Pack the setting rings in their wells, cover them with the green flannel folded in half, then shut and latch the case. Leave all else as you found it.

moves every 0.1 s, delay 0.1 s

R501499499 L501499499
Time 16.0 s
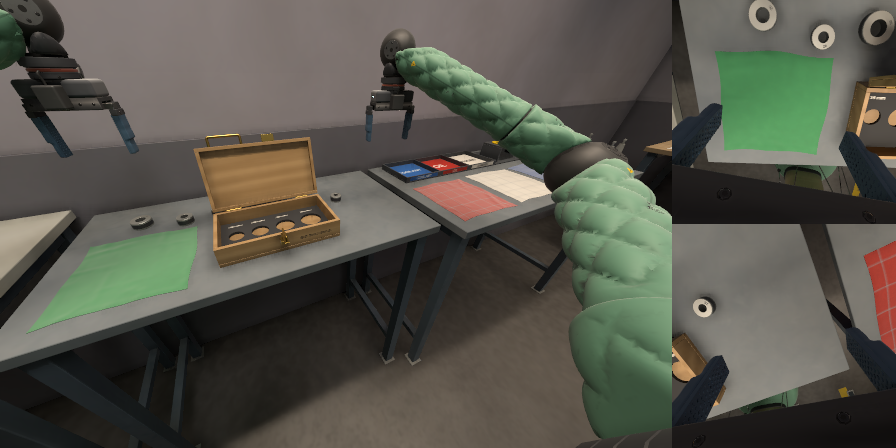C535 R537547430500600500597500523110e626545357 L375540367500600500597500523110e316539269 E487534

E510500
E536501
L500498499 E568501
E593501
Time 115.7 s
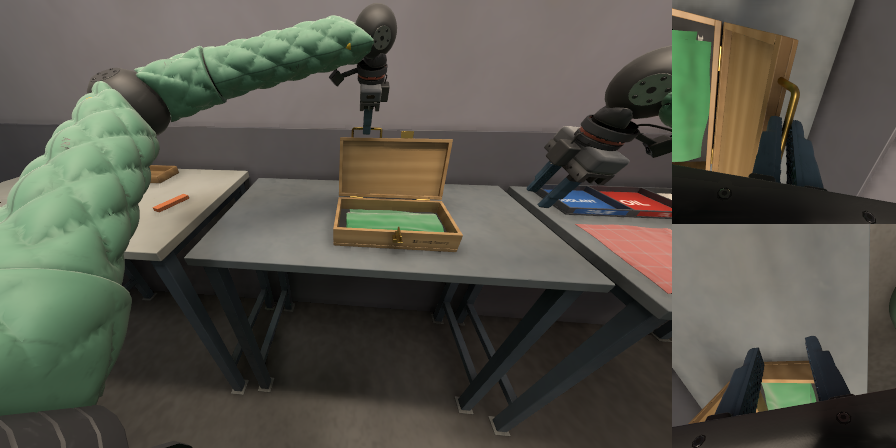C535 R606561356493596527491526404040e685537244 L520540417503595531508469595007e399516367 E516534

L498496488
L498496484
L498496482
L498496481
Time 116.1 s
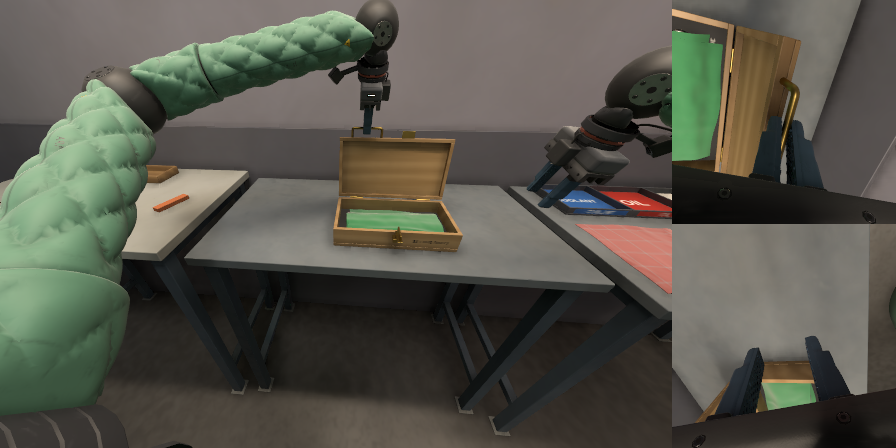C535 R606561356493596527491526404040e685537244 L519539411502595531508469595007e398515367 E516534

L498497481
L498498480
L498499480
L498500480
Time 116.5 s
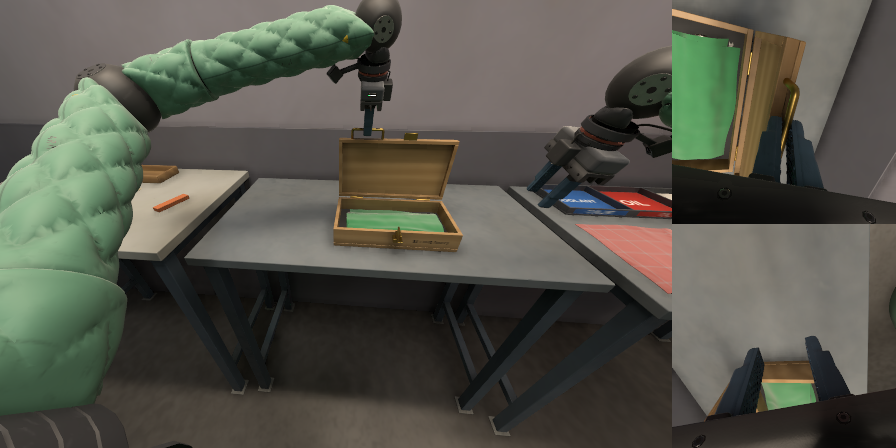C535 R606561356493596527491526404040e685537244 L518538404502595531508469595007e396514366 E516534

L498500480e498500499
L498501480e498499499
L498501480
L498502480
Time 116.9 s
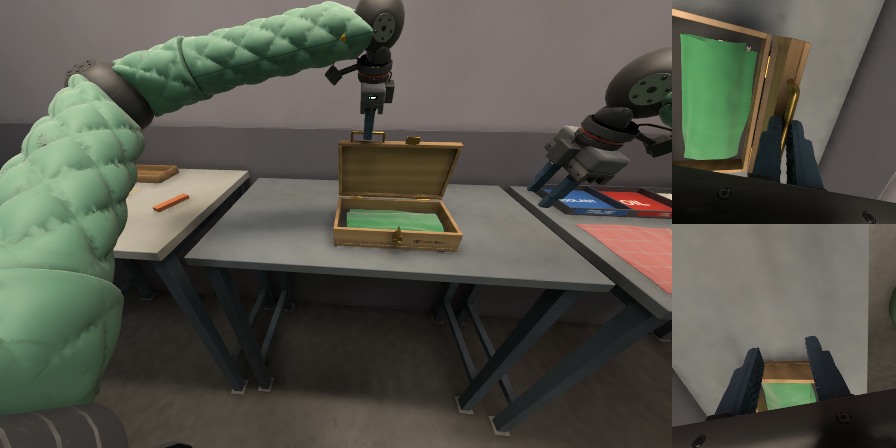C535 R606561356493596527491526404040e685537245 L518539396502595531508469595007e394513365 E516534

L498503481
L498503481
L498504481
L498504481
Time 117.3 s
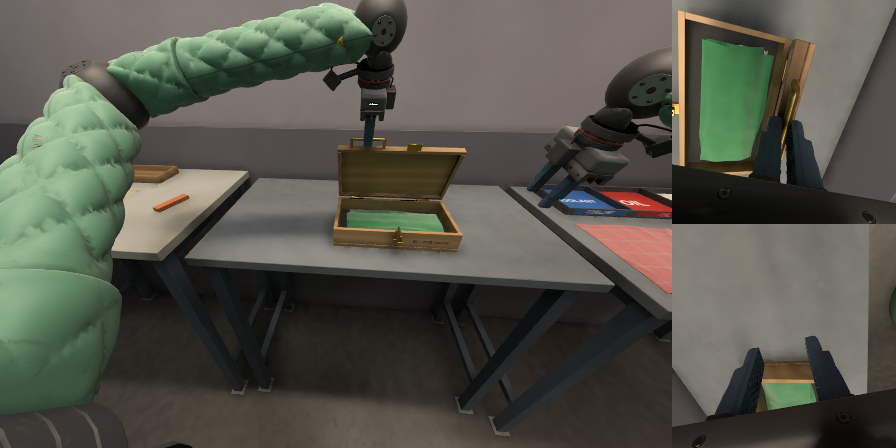C535 R606561356493596527491526404040e685537245 L517541388502595531508469595007e393513364 E516534

L498506481
L498506482
L498507482
L499508483
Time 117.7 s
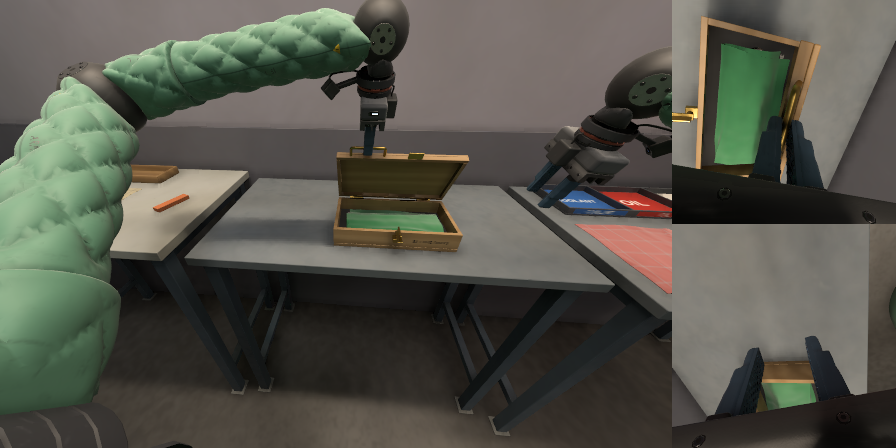C535 R606561356493596527491526404040e685537245 L516544381502595531508469595007e391514364 E516534

L499508483
L499509483e499503501
L499510484
L499510485
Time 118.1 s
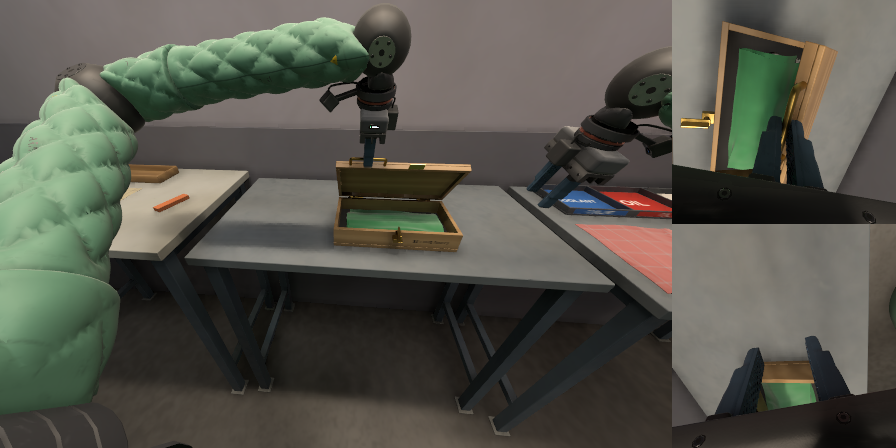C535 R606561357493596527491526404040e685537245 L516548374502595531508469595007e391514364 E516534

L499510485
L499511486
L499512486
L499513486
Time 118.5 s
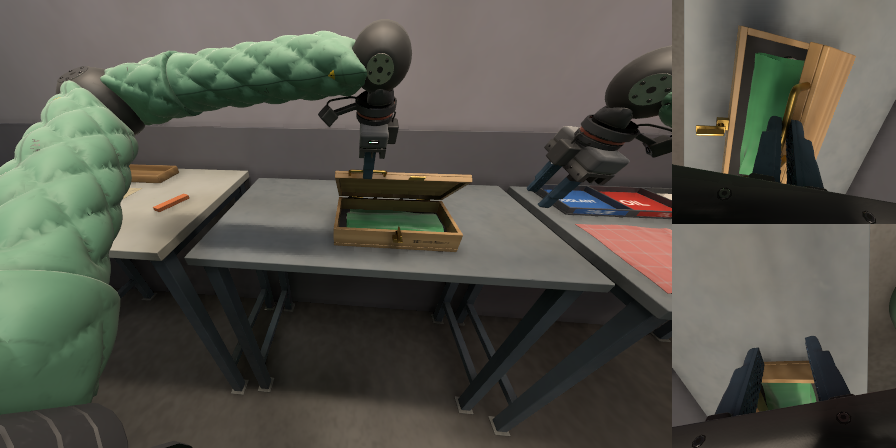C535 R606561357493596527491526404040e685537245 L516553368502595531508469595007e390516364 E516534

L499513487
L499513488
L499514488
L499514489
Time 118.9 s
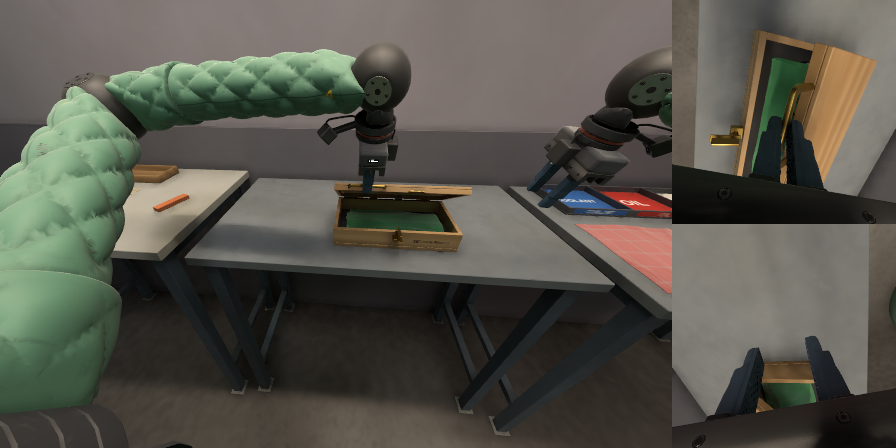C535 R606561357493596527491526404040e685537245 L515560363502595531508469595007e390518365 E516534

L499515490e501507503
L500515490
L500516491
L500515492
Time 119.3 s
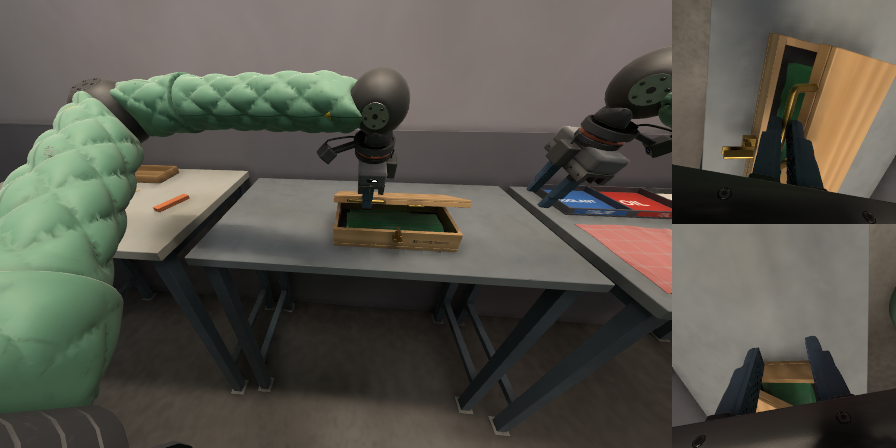C535 R606561357493596527491526404040e685537245 L515567359502595531508469595007e390520365 E516534

L499516492
L499516492
L499515494
L499513495
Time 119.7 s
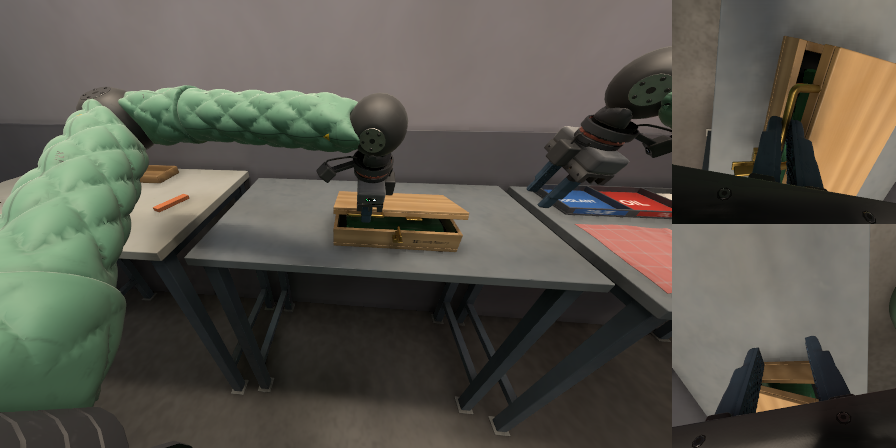C535 R606561357493596527491526404040e685537245 L515574356502595531508469595007e391523367 E516534

L499511496
L499508497
L500505498
L500502498e501502501
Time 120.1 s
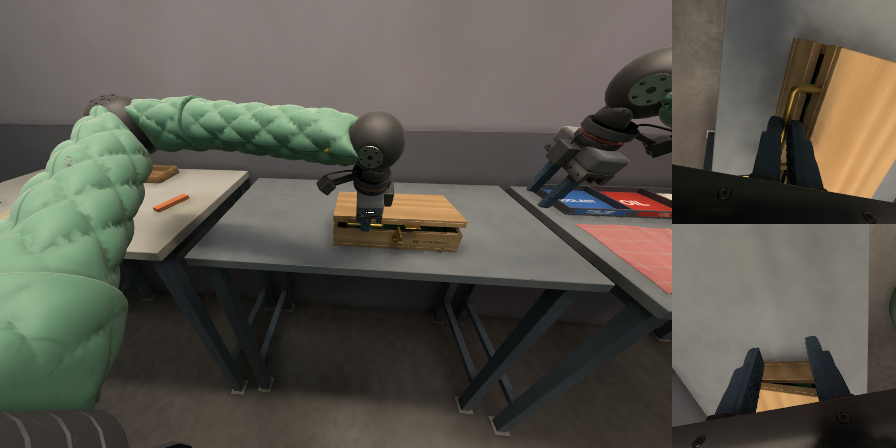C535 R606561357493596527491526404040e685537245 L514579355502595531508469595007e391526368 E516534

L500500499
hold
hold
hold
L500500499
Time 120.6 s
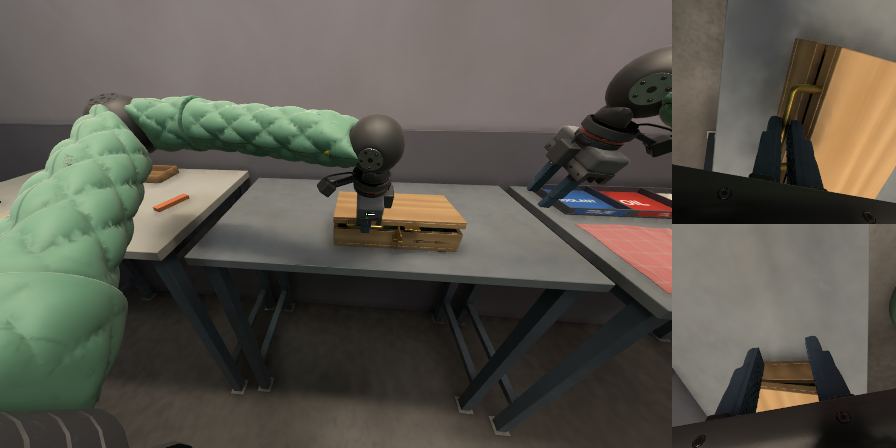C535 R606561357493596527491526404040e685537245 L514580355502595531508469595007e391526368 E516534

L500501499
L500501499
L500501499
L500501499
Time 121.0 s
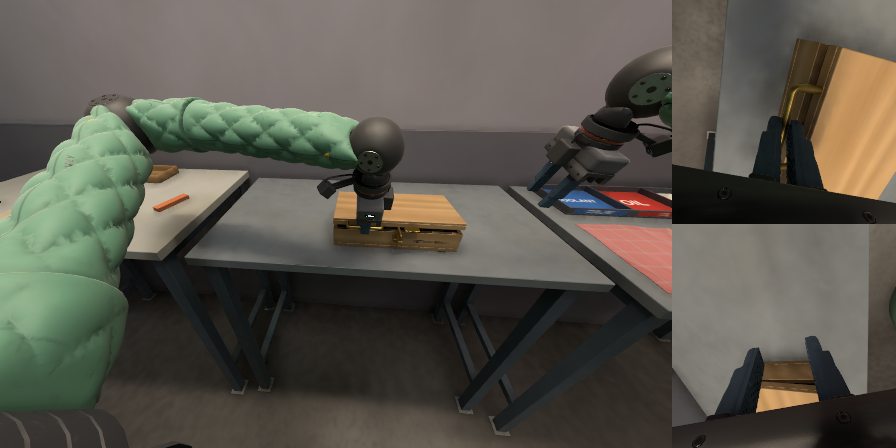C535 R606561357493596527491526404040e685537245 L514581355502595531508469595007e391526368 E516534

L500501499
L500501499
L500501499
L500501499
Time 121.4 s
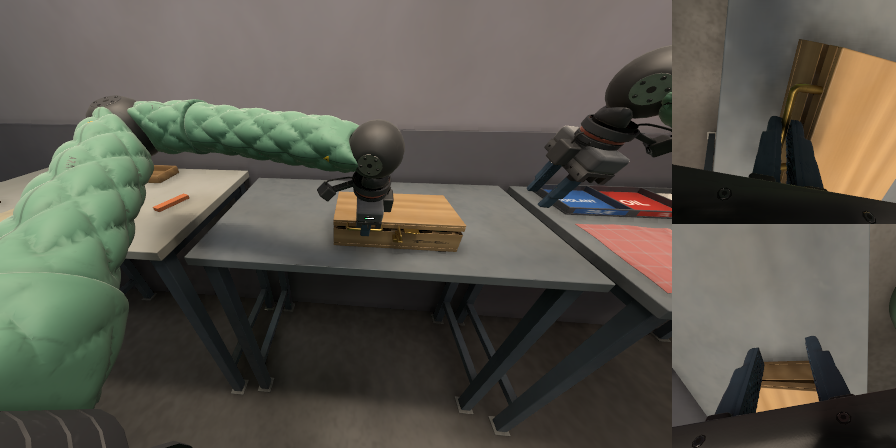C535 R606561357493596527491526404040e685537245 L514582355502595530508469595007e391527368 E516534

L500502499
L500502499
L500501499
L500500499
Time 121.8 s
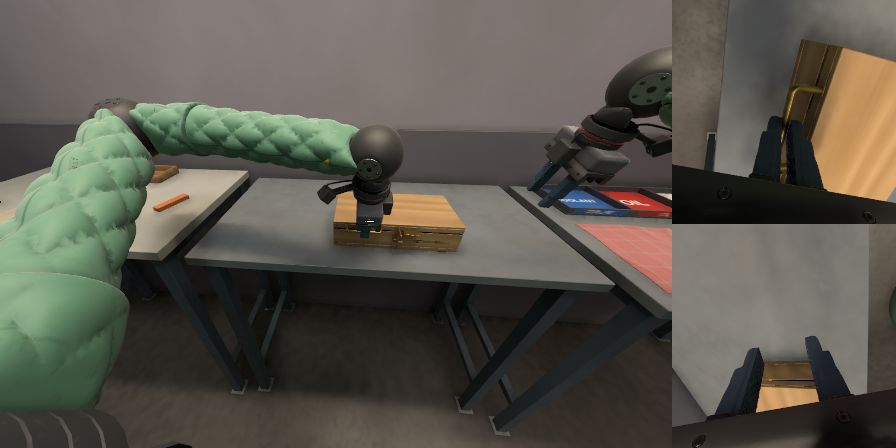C535 R606561357493596527491526404040e685537245 L515584355502595530508469595007e392528368 E516534

L499501499
L499501499
L499501499
L500502499
L499499499
hold
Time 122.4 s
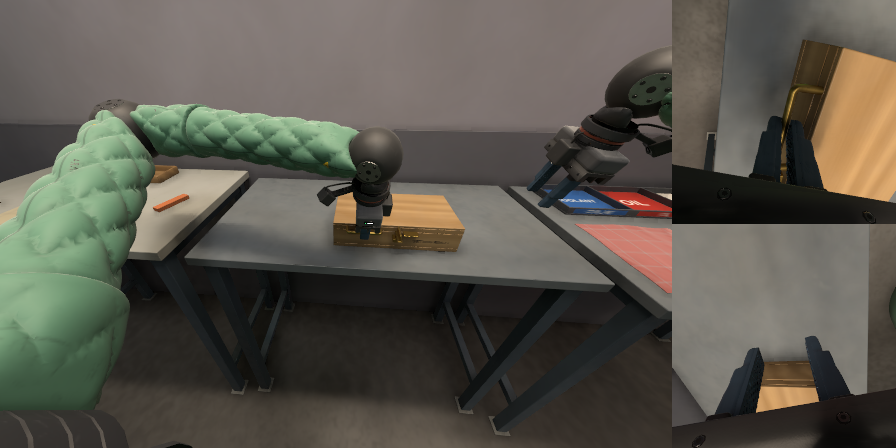C535 R606561357493596527491526404040e685537245 L514584355502595531508469595007e391528369 E516534

hold
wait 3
L499499499500500499508
hold
hold
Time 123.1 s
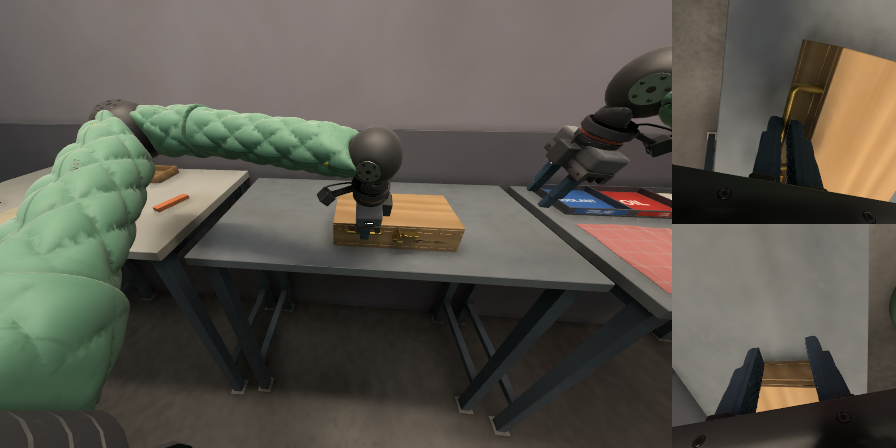C535 R606561357493596527491526404040e685537245 L514584355503595531508469595007e391528368 E516534

hold
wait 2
L499498499
L499495498
L499491497
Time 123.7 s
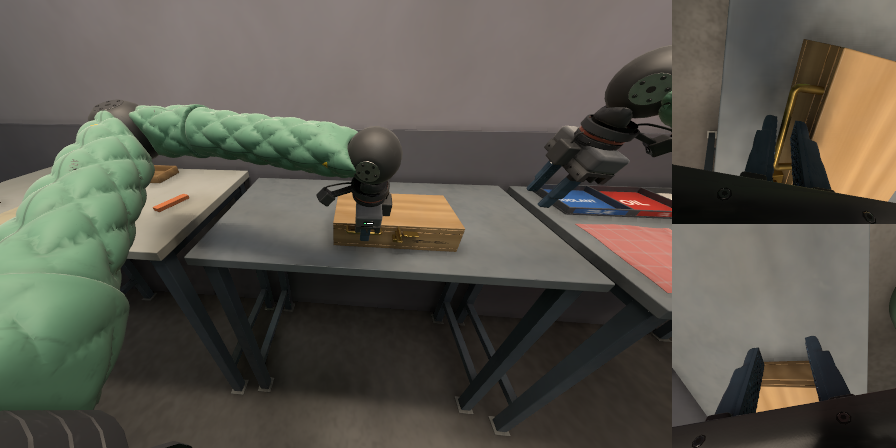C535 R606561357493596527491526404040e685537245 L514584354503595531508469595015e391529368 E516534

L498485495
L498481493500499499503
L500482493499499499500
L502488494497500500496
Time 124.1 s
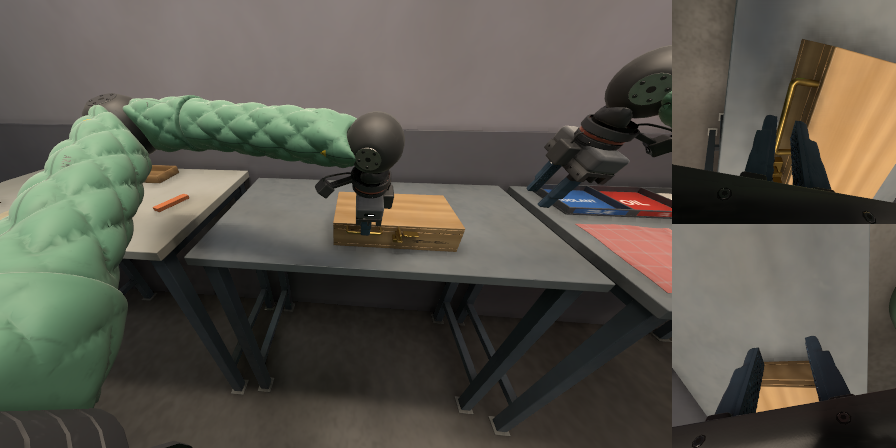C535 R606561357493596527491526404040e685536245 L514578352504595530507469595015e391526368 E516534

L507491494495500501500
L511493493493500501500
L514495493493500500500
L514497493493500500496
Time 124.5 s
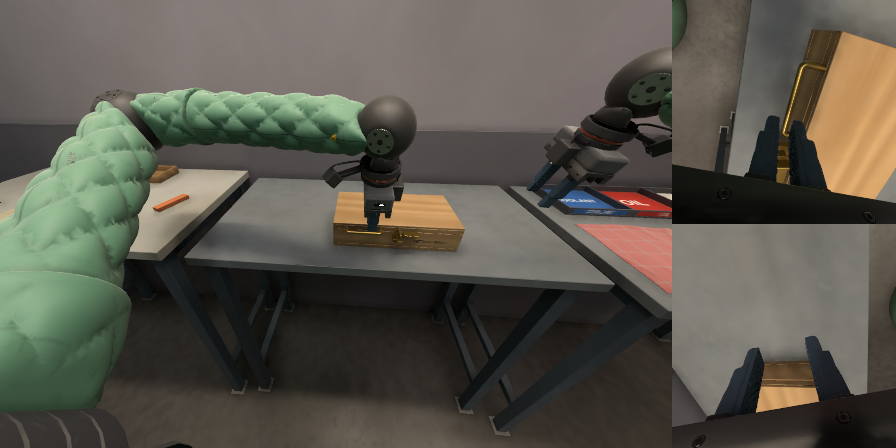C535 R606561357493596527491526404040e685537245 L518575350503597522507477597011e394524369 E516534

L514499493493500500500e516503506
L514500493493500500497
L514501494493500500500
L514501495493501501500
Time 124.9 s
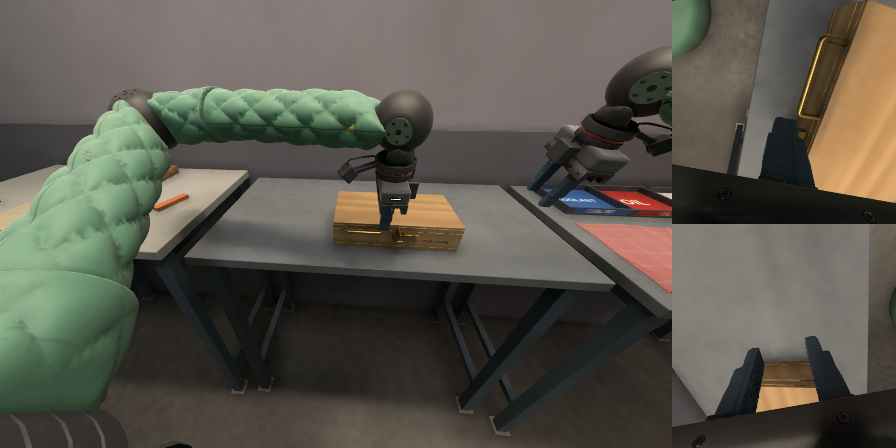C535 R606560357493596527491526404040e685536245 L525574347502599512507488599000e401524371 E516534

L510501498495500500500
L507501498497500500500
L502501498498500500500
hold
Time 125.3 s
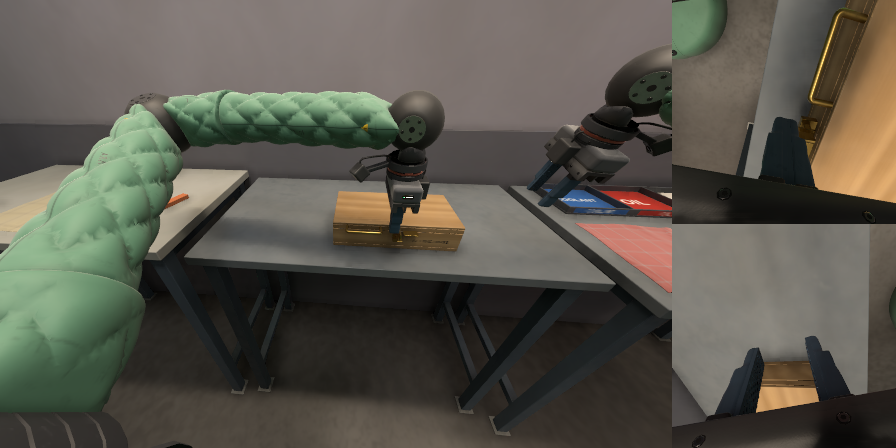C535 R606560357493596527491526404040e685536245 L529576346501600506508494600000e406526373 E516534

hold
hold
L499500500
L499503500
L499506500
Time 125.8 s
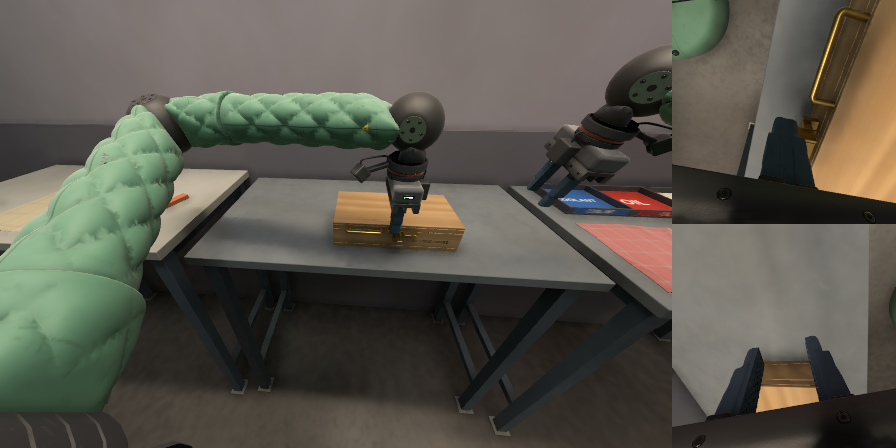C535 R606560357493596527491526404040e685536245 L529576346501600505508495600000e406526373 E516534

L499507499
L499507499
L500507500501501500500
L500506500
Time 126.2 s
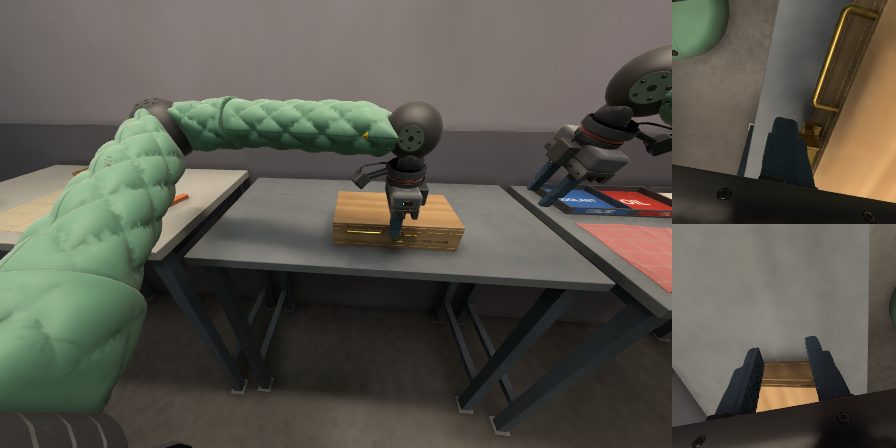C535 R606560357493596527491526404040e685536245 L529579346501600505508495600000e406528373 E516534

L499504499
hold
hold
L499499500
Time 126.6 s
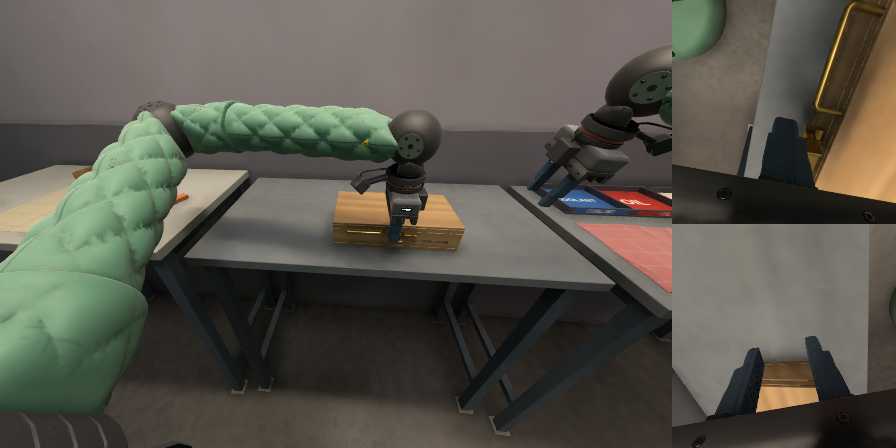C535 R606560357493596527491526404040e685536245 L529581347501600506509494599000e407529374 E516534

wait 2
L499499499
L500499499
L502499499
L504499499
L504498499
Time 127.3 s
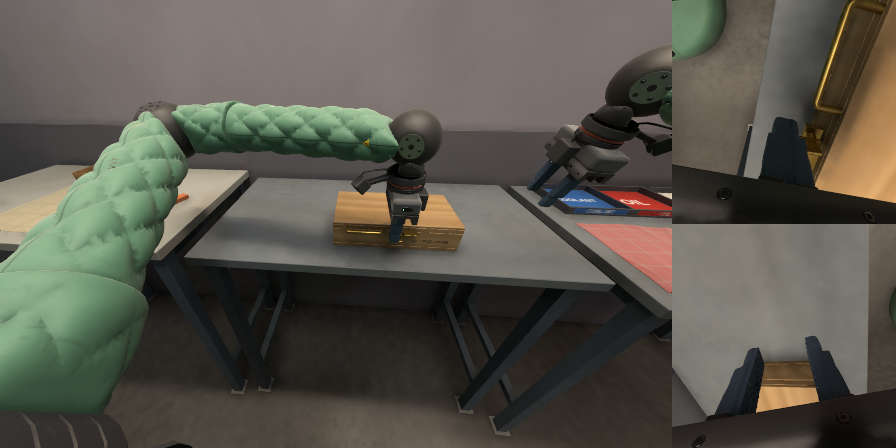C535 R606560357493596527491526404040e685536245 L530582347501600506509494599000e407530374 E516534

L503498499
L502498499
L503498499
L503498500
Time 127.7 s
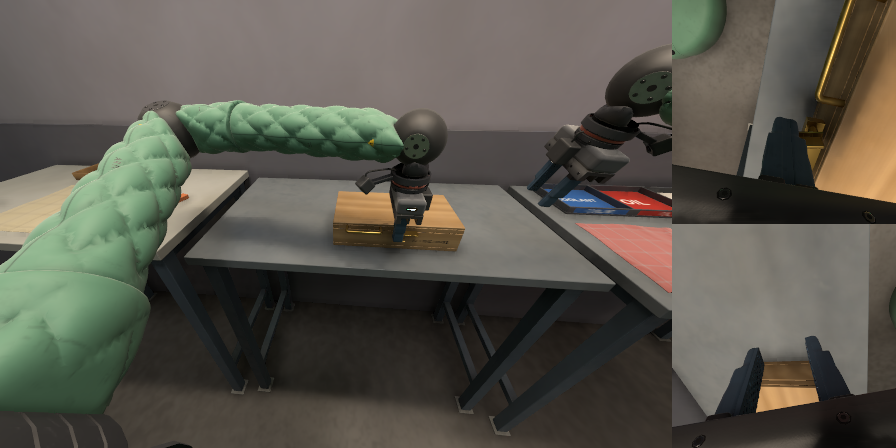C535 R606560357493596527491526404040e685536245 L532582347501600506509494599000e409529374 E516534

L503499500
L502499500
L503499500e505500501
L503499501
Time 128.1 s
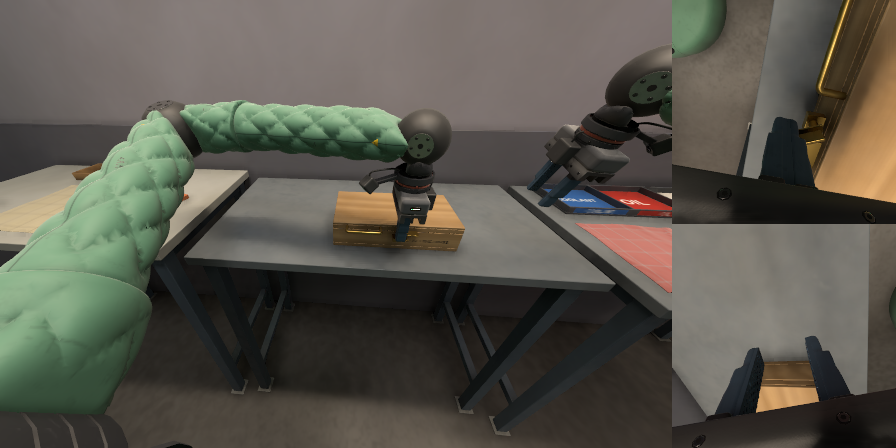C535 R606560357493596527491526404040e685536245 L533581347501600506509494599000e411529375 E516534

L503499501
L502499501
L502499501
L502498502
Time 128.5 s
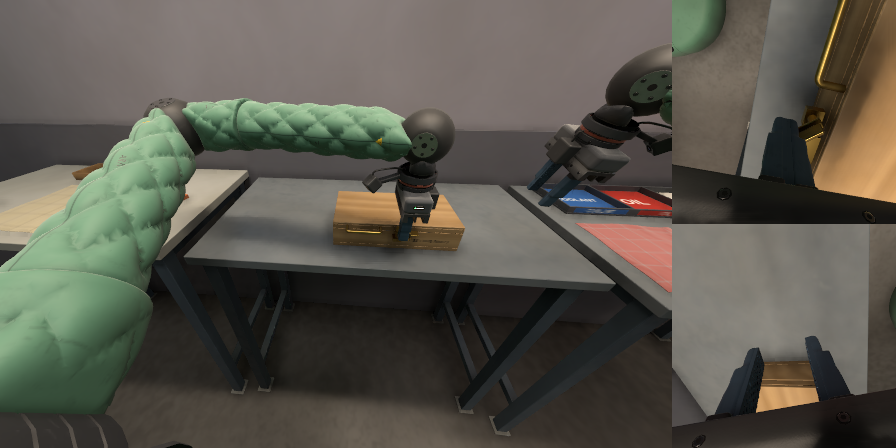C535 R606560357493596527491526404040e685536245 L535581348501600506509494599000e412528375 E516534

L502498502
L502498503
L502499503500500500500
L501499502
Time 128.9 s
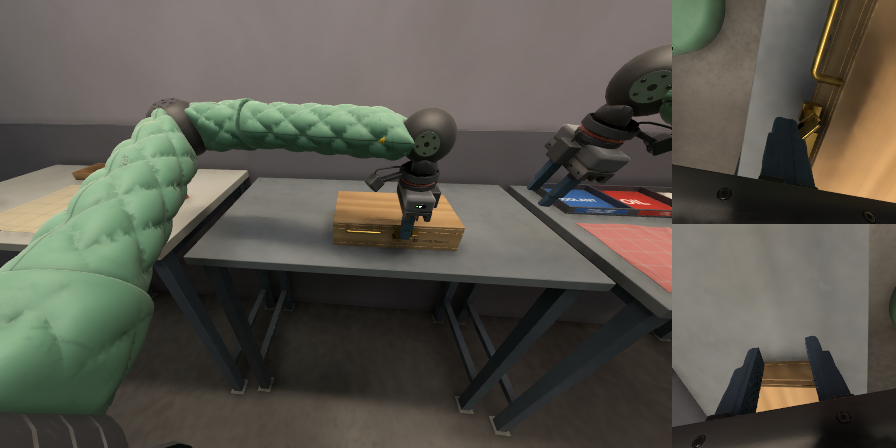C535 R606560357493596527491526404040e685536245 L536581349501600505509495599000e413528375 E516534

L501499502
L501499503
L501499503
L500499503
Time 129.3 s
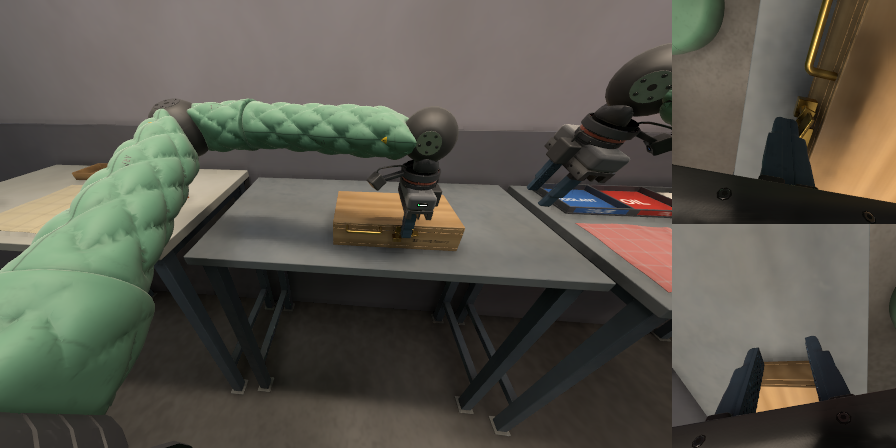C535 R606560357493596527491526404040e685536245 L537581350501600505509495599000e414529375 E516534

L500498503
L500498503
L500498502
L499499501
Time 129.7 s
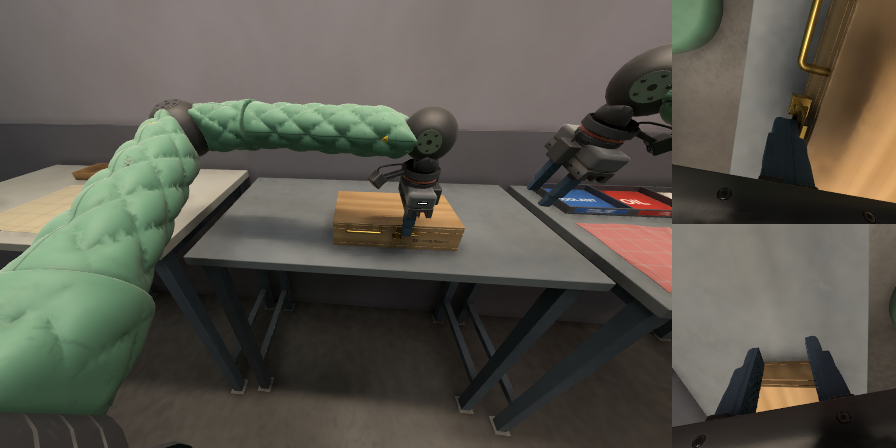C535 R606560357493596527491526404040e685536245 L538581352501600505509495599000e414529375 E516534

hold
hold
L499498497
R499499499500500500509 L499497494
R499498499 L498492490
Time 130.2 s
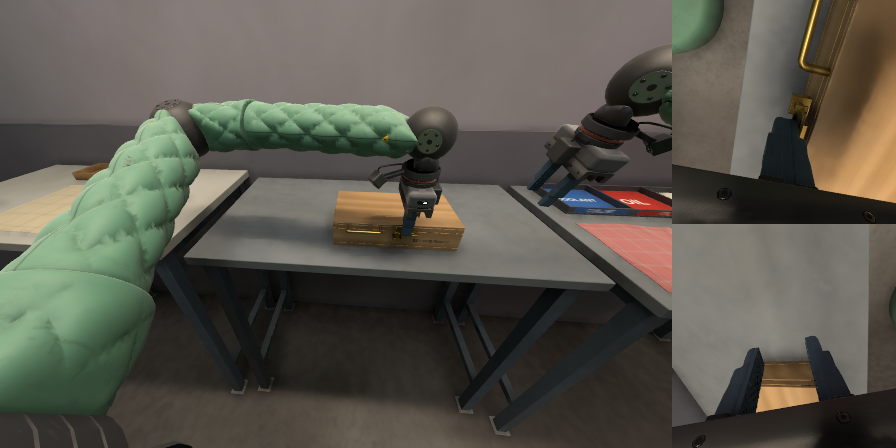C535 R606560357493596527491526404040e685536245 L538581351501600505509495599000e414529375 E516534

R499498499500500500517 L498486489
L498479490
R498498499500500500509 L498476492500500500516
L497476494
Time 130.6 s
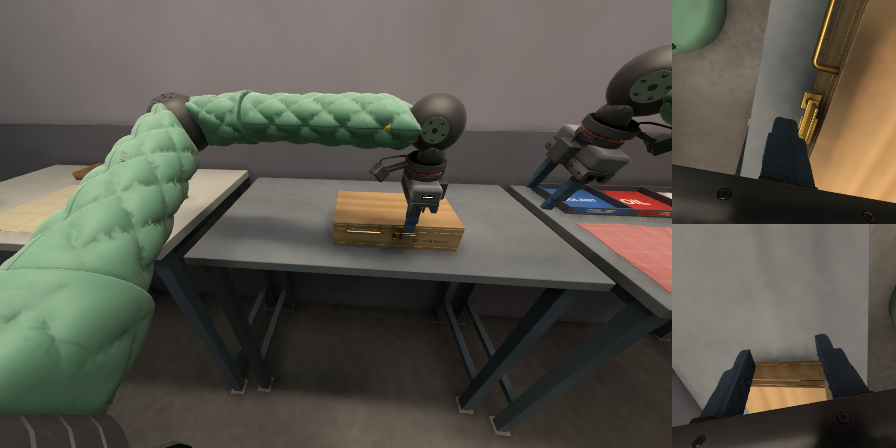C535 R606560356493596527491526404066e685536245 L537575347501600506509494599000e415526375 E516534

R499498499500500500509 L496477494500500500537e500489498
L494477494e498489497
R499498499500500499509 L492478493500500500523e497491497
L490480493
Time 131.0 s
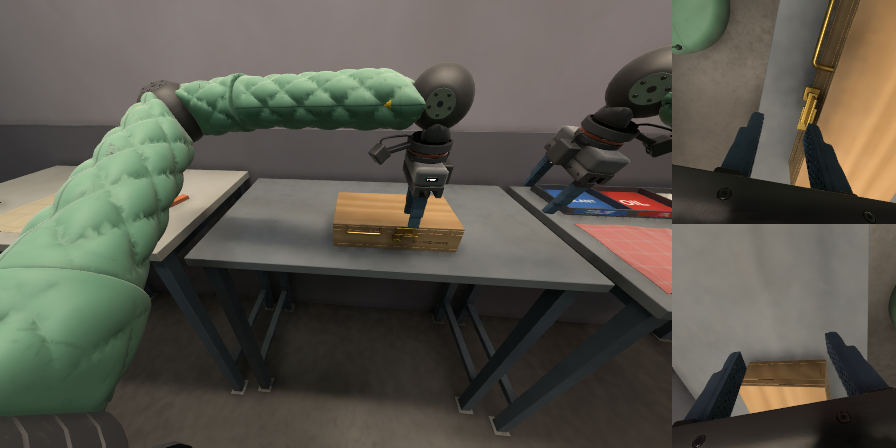C535 R606561356493596527491526404084e685536245 L536566345501600506509494599048e414521373 E516534

R498498500500500500508 L490479494500500500522
L488480494
R499498499501500500509 L487480494500500500522
R499498499 L485480495
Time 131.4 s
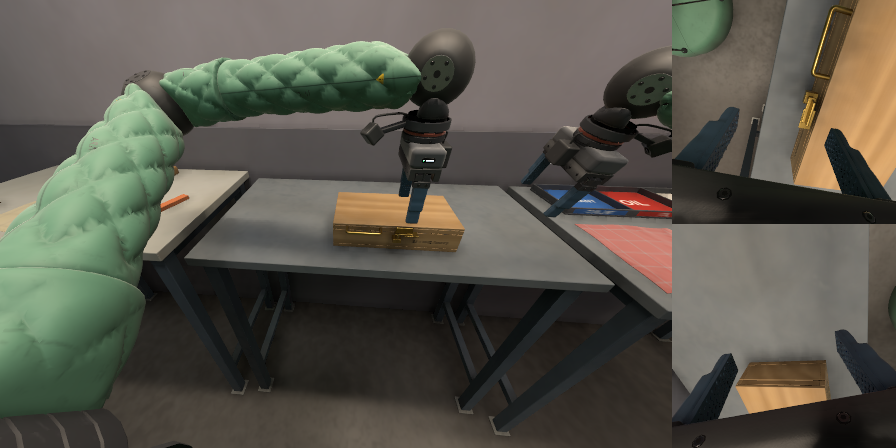C535 R606561357493596526491526404101e685537245 L531558342501600506509494599091e411517371 E516534

R499498499500500500509 L484482495500500500508
L487486496
L491491498
hold
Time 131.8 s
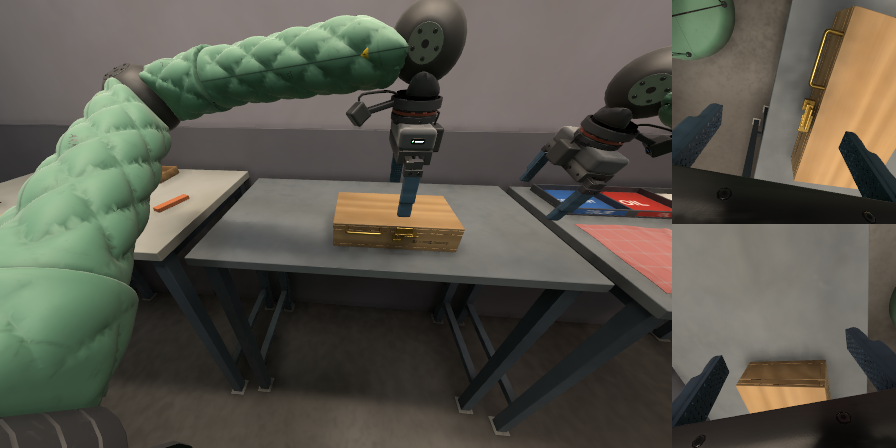C535 R606561357493596527491526404110e685537245 L526551341501600506509494599110e405514369 E516534

L498498499
hold
hold
hold
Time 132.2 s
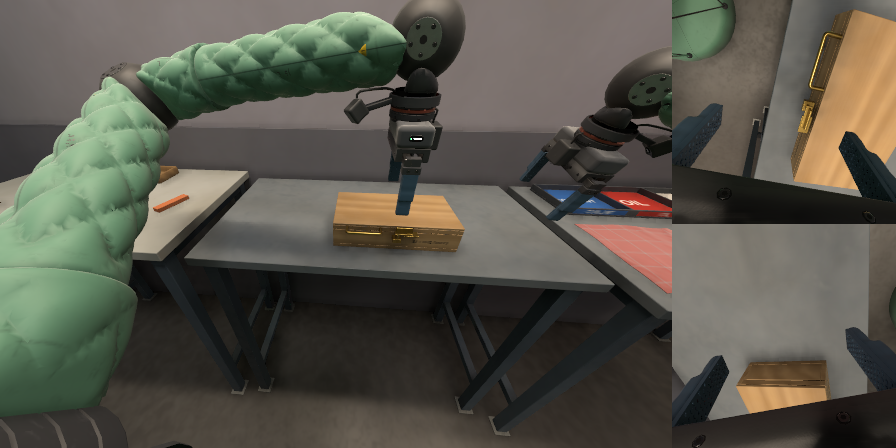C535 R606561357493596527491526404110e685537245 L526551341501600506509494599110e405514368 E516534

hold
hold
hold
hold
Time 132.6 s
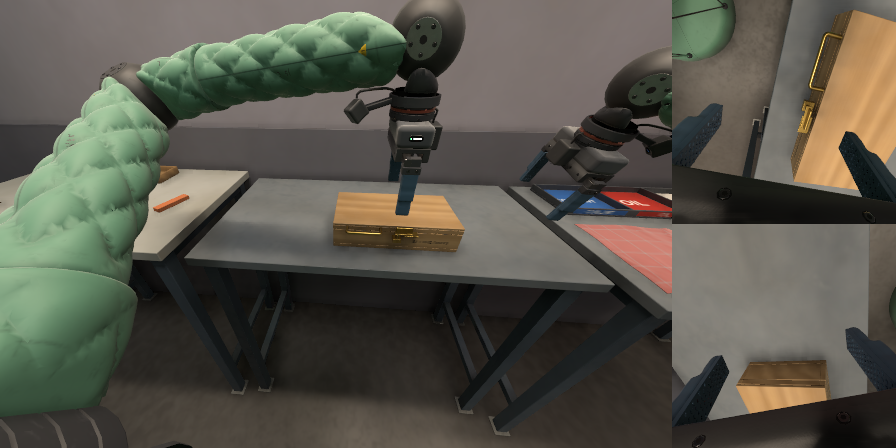C535 R606561357493596527491526404110e685537245 L526551341501600506509494599110e405514368 E516534

done
